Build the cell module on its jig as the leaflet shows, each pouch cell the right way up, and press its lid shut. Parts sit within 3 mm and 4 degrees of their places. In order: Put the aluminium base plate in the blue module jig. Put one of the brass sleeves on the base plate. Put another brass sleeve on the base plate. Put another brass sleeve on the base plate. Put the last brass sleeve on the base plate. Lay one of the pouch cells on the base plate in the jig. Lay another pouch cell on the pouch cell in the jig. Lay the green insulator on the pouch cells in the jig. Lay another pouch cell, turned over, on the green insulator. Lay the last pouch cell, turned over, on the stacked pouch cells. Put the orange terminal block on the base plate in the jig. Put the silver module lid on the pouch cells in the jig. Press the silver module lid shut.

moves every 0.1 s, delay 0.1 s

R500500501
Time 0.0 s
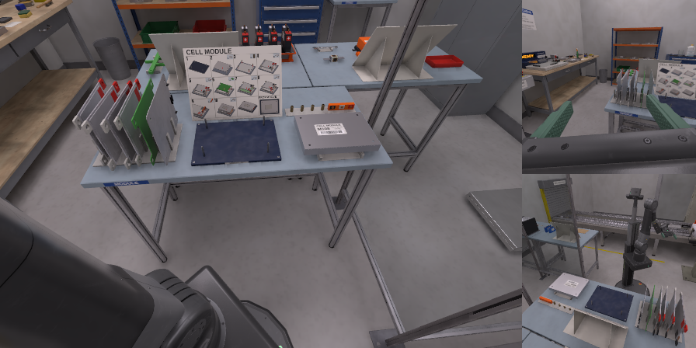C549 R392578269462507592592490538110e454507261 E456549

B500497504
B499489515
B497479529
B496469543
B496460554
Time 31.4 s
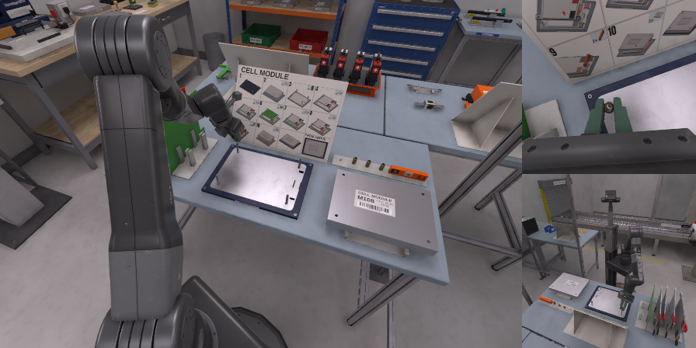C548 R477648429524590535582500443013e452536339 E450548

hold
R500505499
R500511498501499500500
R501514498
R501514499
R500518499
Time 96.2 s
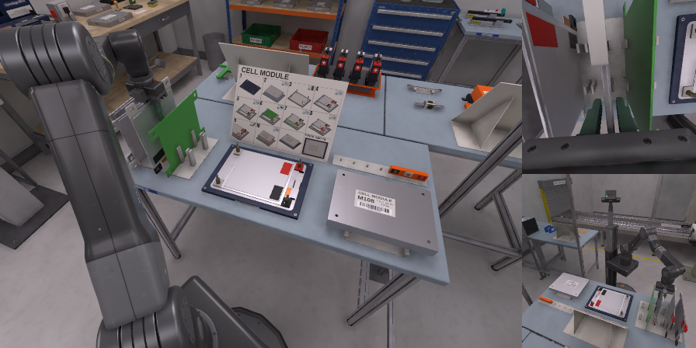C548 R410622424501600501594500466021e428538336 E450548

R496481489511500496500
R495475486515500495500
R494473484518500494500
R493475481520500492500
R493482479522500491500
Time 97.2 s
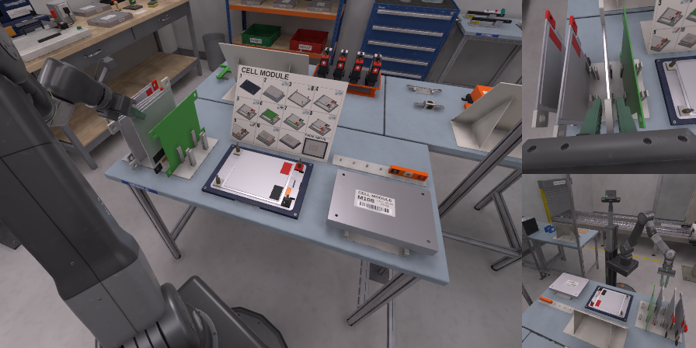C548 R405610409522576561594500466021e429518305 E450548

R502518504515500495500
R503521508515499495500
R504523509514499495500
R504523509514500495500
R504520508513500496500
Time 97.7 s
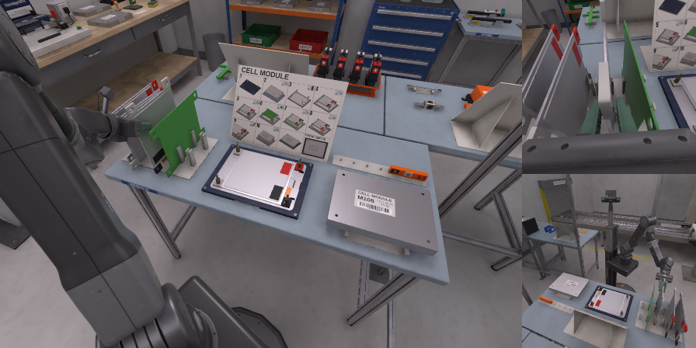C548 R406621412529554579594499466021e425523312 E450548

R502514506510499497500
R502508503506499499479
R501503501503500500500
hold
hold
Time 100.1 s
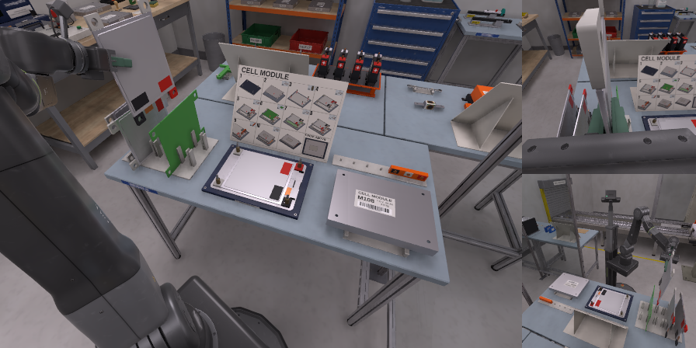C548 R412570413535544582593488466007e437512293 E450548

R542505482493500475500
R544510482493500475500
R545515482492500475500
R547523483492500475500
R547531483493500476500
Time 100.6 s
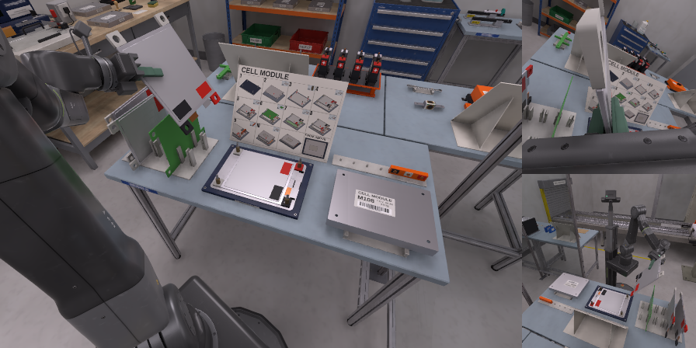C548 R435575404553536577577442473007e442511289 E450548

R547537484493501478500
R545540485493501479500
R544542485493500480500
R544541485494500480500
R542542486494501481500
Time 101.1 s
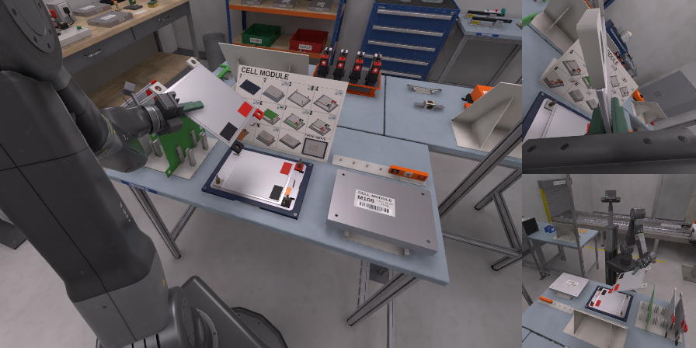C548 R460596396565522573547413484007e445513300 E450548

R539546487494501482500
R534549489495501484500
R530552491496500486500
R525554493496500487500
R522554493497501489500
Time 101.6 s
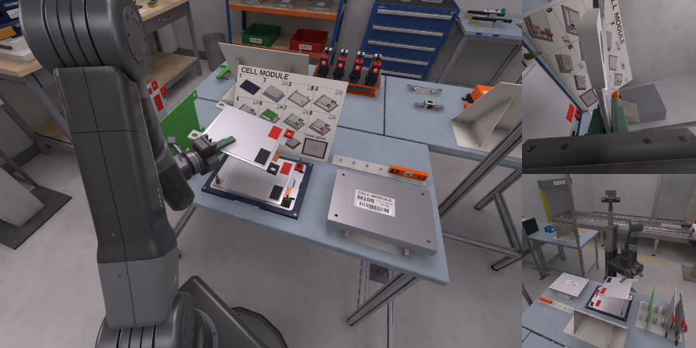C548 R480622391569508572517402494007e451529331 E450548

R517547494498501491500
R514539496499500492500
R510528497499500494500
R507519497499501496500
R503507498
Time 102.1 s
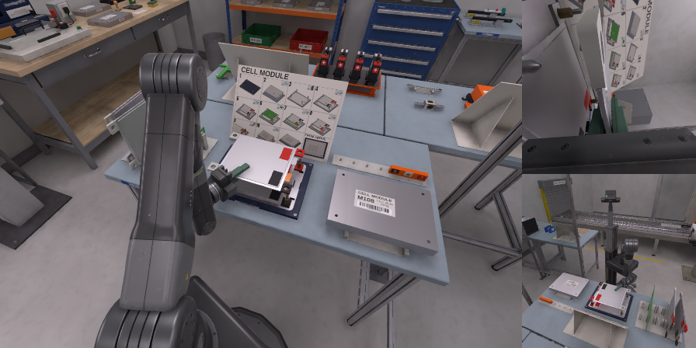C548 R489647388570502571502400500007e460556356 E450548

hold
hold
hold
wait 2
R501502499501499498500
R501506499499498498500
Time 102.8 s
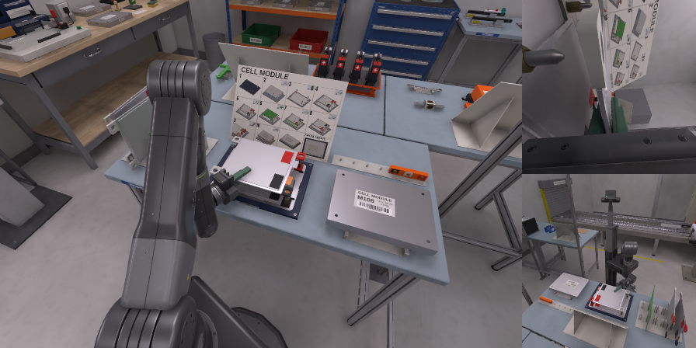C548 R490649388570502571501400501007e461559358 E450548

R501507499497499499500
R500504499496500500500
R500502499497500501500
R500502499497500501510
R500501499498500500509
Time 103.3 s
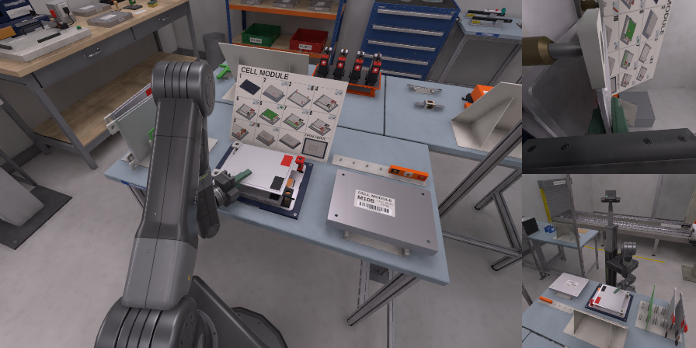C548 R490653389569508572502400508007e463559358 E450548

hold
hold
hold
hold
R499499497
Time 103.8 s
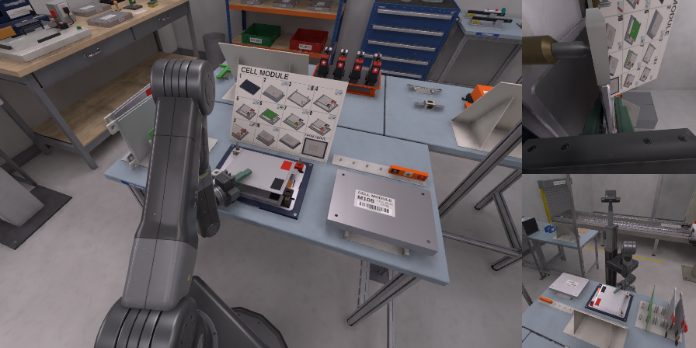C548 R490654389569510572503401511016e463558357 E450548

R497500491499500500500
R494501484496501502500
R493503482493501503500
R493507482490500504500
R495510484487500505500
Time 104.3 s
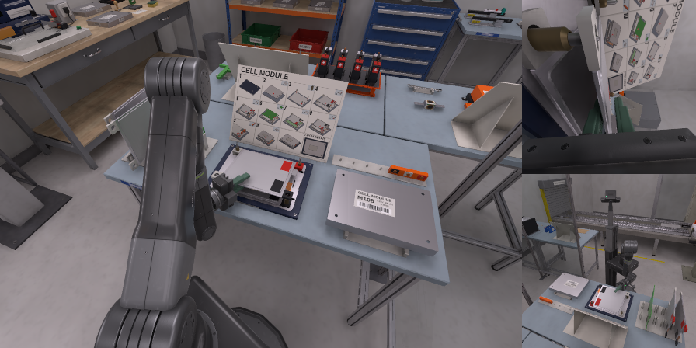C548 R488655384569516570505402517016e461557356 E450548

R495509485487500505500
R494505484491500503500
R494501484496500502500
R495500485
R496499487
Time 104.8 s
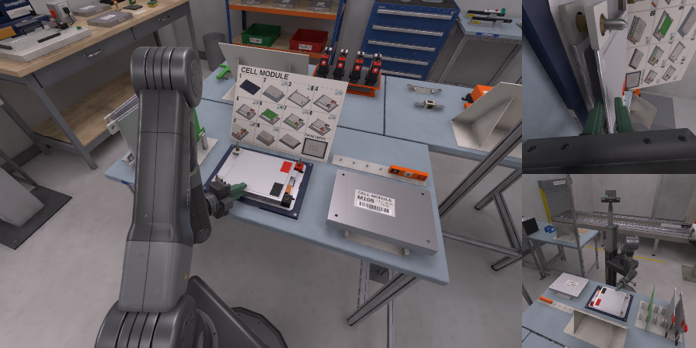C548 R486659376567532566512407534016e459551353 E450548

R497499492
hold
hold
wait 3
R499500498
hold
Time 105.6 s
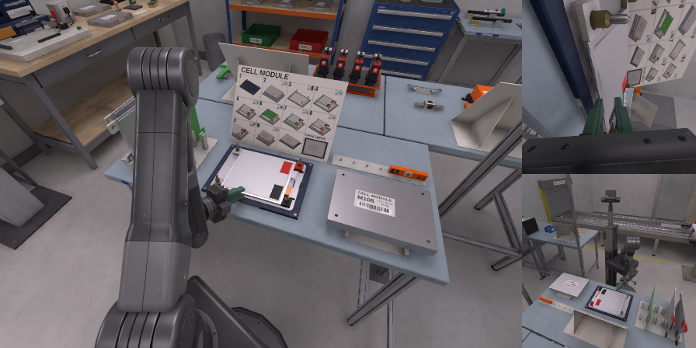C548 R484659373567533566512407534016e457552353 E450548

hold
hold
R499488498
R498476498
R496464497502501501500
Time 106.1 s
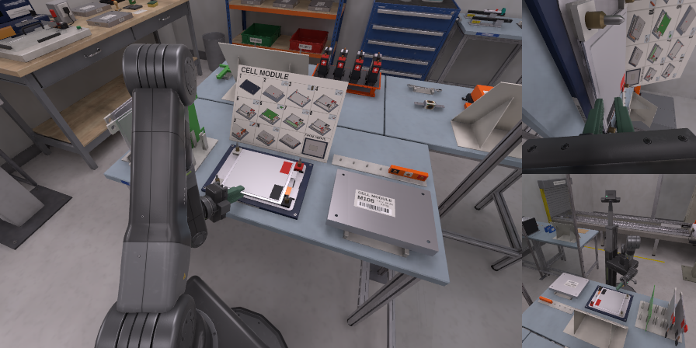C548 R484656372567533566512407534016e457550352 E450548

R495457498504503504500
R490459502512507510500
R485467506519511515500
R483477510522513518500
R484483510524514519500
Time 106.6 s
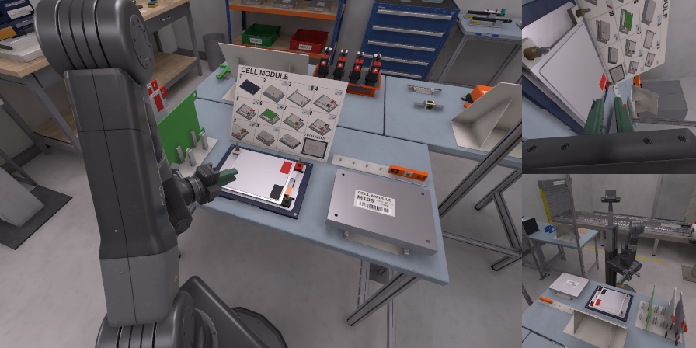C548 R479637374570531564532406511016e449529331 E450548

R485486510524514520500
R485487510524514520500
R485487509523514520500
R485488508523514520500
R485489508523514520500
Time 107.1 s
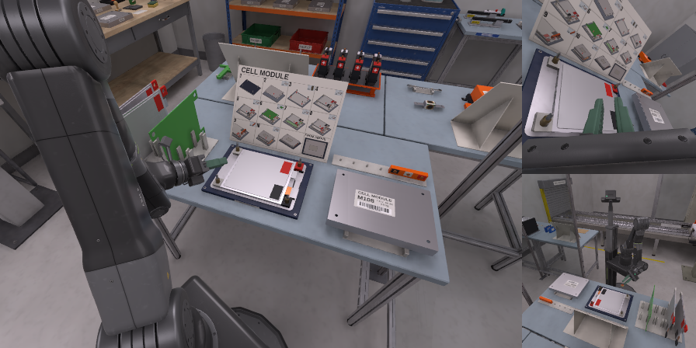C548 R471629380575531559560430461016e440525323 E450548

R486489508522514520503
R486489508522515521500
R486489508522515521500
R486490508521515521500
R487490507521515521500
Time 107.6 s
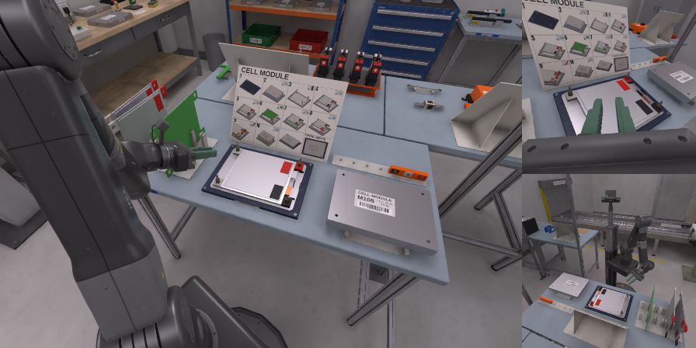C548 R463624385576538552562480424019e435522316 E450548

R487490507521516521500
R487490507520516521500
R486491508520517522500
R486491508520517522500
R486491507519517522500
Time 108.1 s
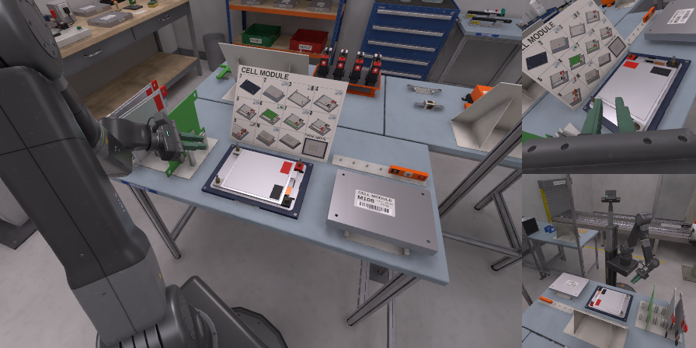C548 R456619390573550545532534411019e434519311 E450548

R486491507518518522500
R486491508517518522500
R486491508517519522500
R486491507517519522500
R486491507516519522500
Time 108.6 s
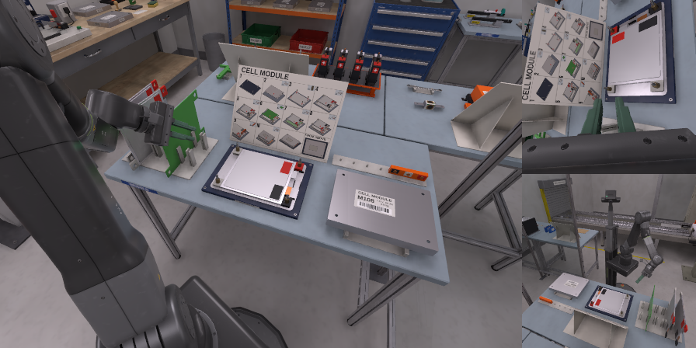C548 R448615394564565541481565426019e435517306 E450548

R485491507515520523500
R485490508514521523503
R485490508514521523500
R485491508513521523500
R485490508512521523500
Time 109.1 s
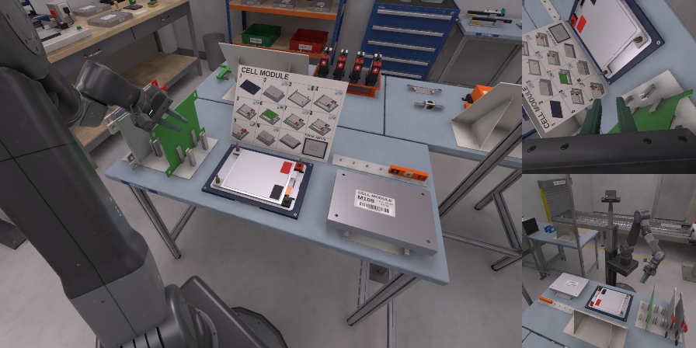C548 R440610399548579539430561462022e436516303 E450548

R485490508511522523500
R484490508510522523500
R484490509509522523500
R483491510508522523500
R482493511507522522500
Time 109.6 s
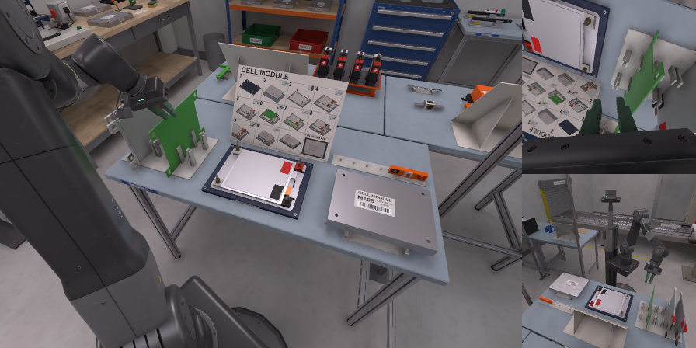C548 R431605404528588539404527507022e438515302 E450548

R480500515505518519500
R480506519504513514500
R484509518502508508500
R489508513
R494505506
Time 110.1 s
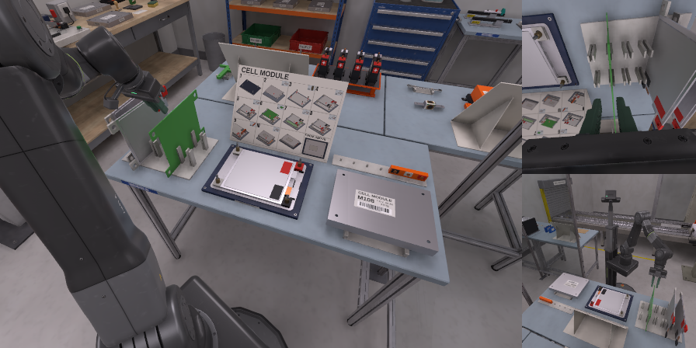C548 R421607413515591539406501534022e436518307 E450548

hold
hold
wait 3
R501499498
hold
hold
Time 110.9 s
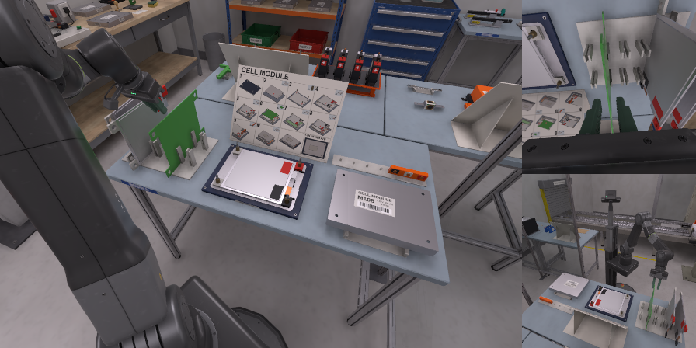C548 R420608414514591539406501533022e435519310 E450548

hold
R502506501501500501500
R504513504
R505519507
R504521509
R504523509
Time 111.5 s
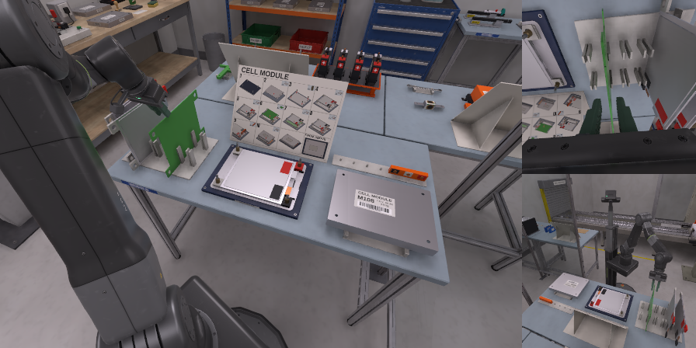C548 R422613416514591540406500533022e434520313 E450548

R504521508
R503517506
R502511504
R501506501
R501501499
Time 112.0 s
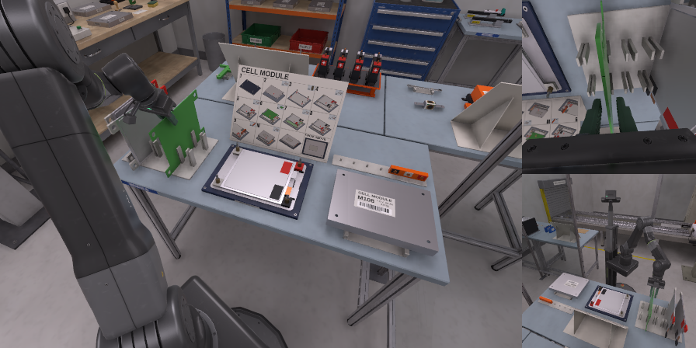C548 R423624421514591540406500533022e433525320 E450548

hold
R500498499500500500478
hold
R500499498
hold
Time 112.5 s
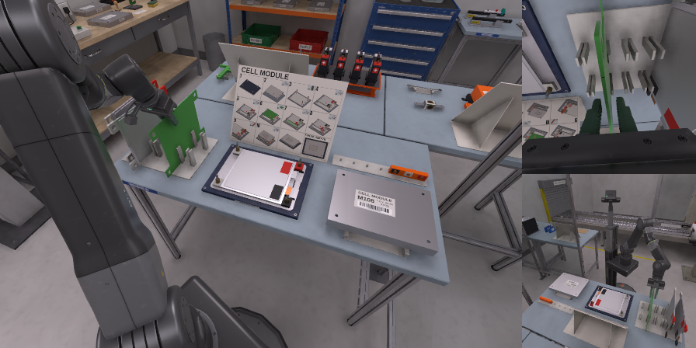C548 R423624421514591540406500533022e433525320 E450548

hold
hold
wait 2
R500487499
R500473500
R500458500500500500500
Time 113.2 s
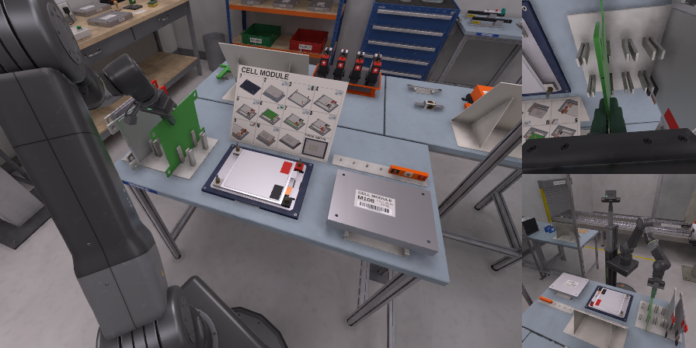C548 R423623421514591539406500533003e433524319 E450548

R501450499500499500500
R506448496502494498500
R512454493505488497500
R521477488508479494500
R527502484510473491500
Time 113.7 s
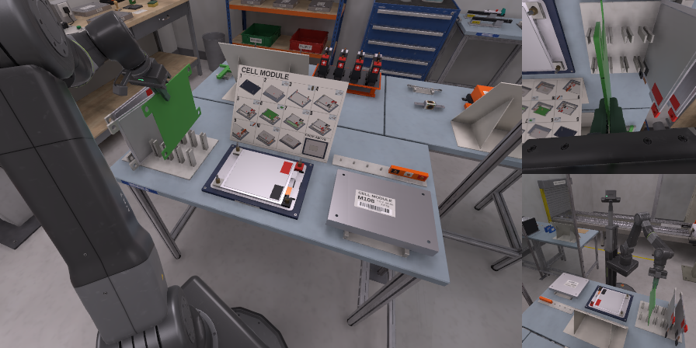C548 R426599420512589543403501525003e438518309 E450548

R530514483511472490500
R531514482512472489500
R532514481513473487500
R532514481513474486500
R528513483512478488500
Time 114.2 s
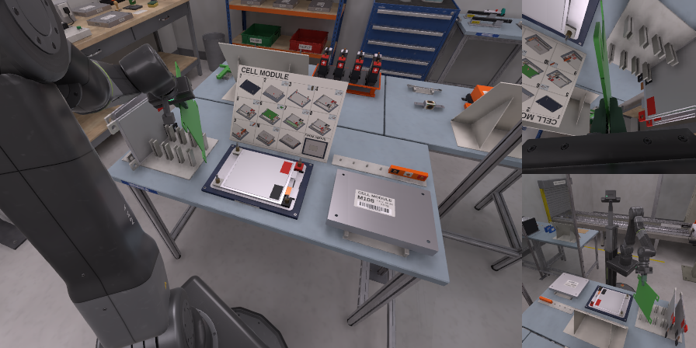C548 R442604412500576565405521475003e448512296 E450548

R525510485511482489500
R522509487510485489500
R520508488509487490500
R520508488509489490500
R522509487510489490500
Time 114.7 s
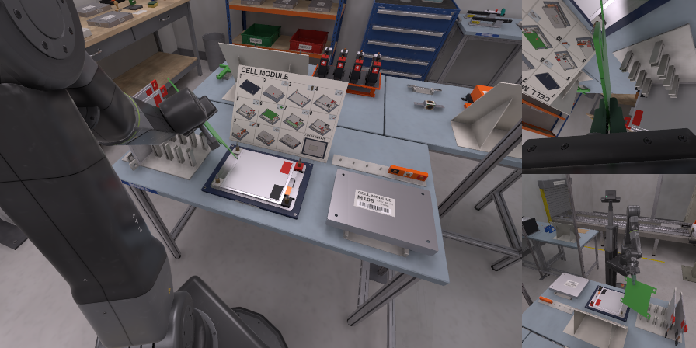C548 R455611404490563577425546452003e453511293 E450548

R527511485513487488500
R532513482515486485500
R536515480517487483500
R538516478519489482500
R540517477520492481500
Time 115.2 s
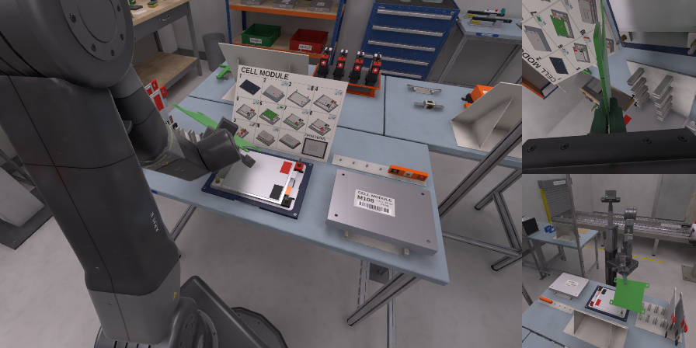C548 R471618396483545587453574452003e461513301 E450548

R541517477521494480500
R542517477522498480500
R541519477522501481500
R534527480519503484500
R525536484515503488500
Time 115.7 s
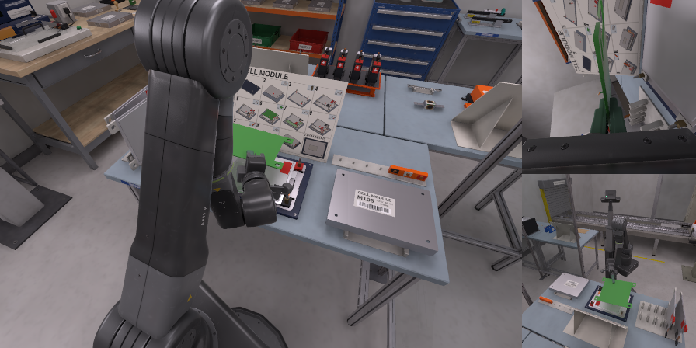C548 R493628384486515598488598484003e485529324 E450548

R514539491510502493500
R506537495505501497500
R501529498
R499519499501500500500
R498509499
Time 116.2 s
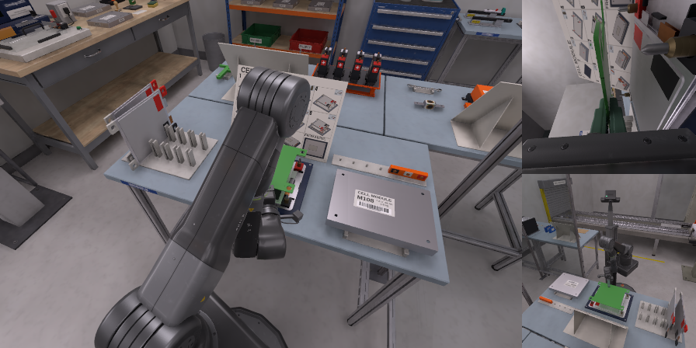C548 R501647379491501600500600499003e505558343 E450548

hold
R499499500
R499499500501500500500
hold
hold
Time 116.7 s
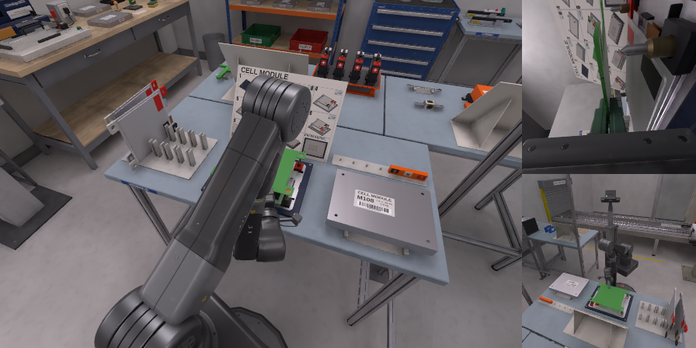C548 R500649379491500600500600500003e506561345 E450548

hold
hold
R499499500
R499499501
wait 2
R499499499
hold
R498501499
R498506498500500500500
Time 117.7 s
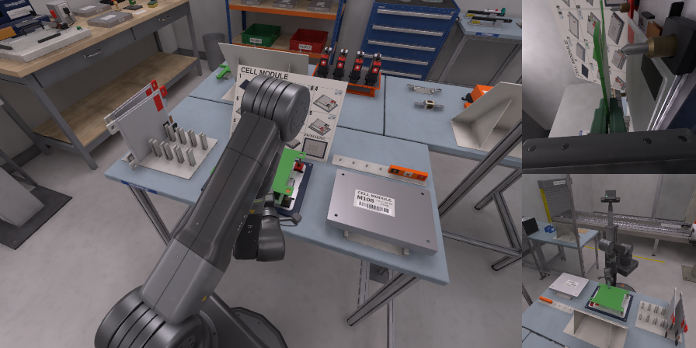C548 R500649379491500600500600500003e506561345 E450548

R498509498499500500500
R499509499
R499507499499500501500
R499505499498500502500
R499503499497500501510
